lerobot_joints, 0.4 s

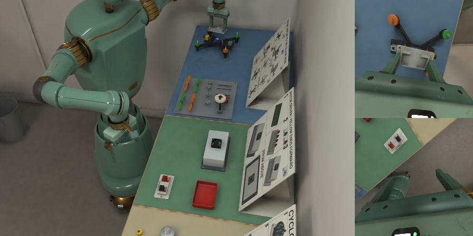R joints 121 57 -105 75 -120 119 157, 539 -435 1067, 0 0 -100, 0 -100 0, 110. L joints 126 112 -104 110 131 -129 -35, 282 574 981, 0 0 -100, -99 -16 0, 66. Torso joints 295. Base. Camera 1234 -983 2006, -46 56 -68, 80 60 -4
{"right_j1.pos": 121.2, "right_j2.pos": 57.4, "right_j3.pos": -105.5, "right_j4.pos": 75.1, "right_j5.pos": -119.6, "right_j6.pos": 118.6, "right_j7.pos": 156.6, "right_grip.pos": 100, "left_j1.pos": 125.5, "left_j2.pos": 111.7, "left_j3.pos": -104.4, "left_j4.pos": 110.4, "left_j5.pos": 131.0, "left_j6.pos": -128.9, "left_j7.pos": -35.2, "left_grip.pos": 60, "t1.pos": 294.6, "forward.pos": 0.0, "left.pos": 0.0, "turn_left.pos": 0.0}

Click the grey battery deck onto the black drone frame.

{"right_j1.pos": 121.3, "right_j2.pos": 57.5, "right_j3.pos": -105.5, "right_j4.pos": 75.2, "right_j5.pos": -119.6, "right_j6.pos": 118.7, "right_j7.pos": 156.6, "right_grip.pos": 100, "left_j1.pos": 128.9, "left_j2.pos": 114.1, "left_j3.pos": -109.7, "left_j4.pos": 109.8, "left_j5.pos": 126.0, "left_j6.pos": -126.3, "left_j7.pos": -39.3, "left_grip.pos": 51, "t1.pos": 294.2, "forward.pos": 0.1, "left.pos": -0.1, "turn_left.pos": 0.0}
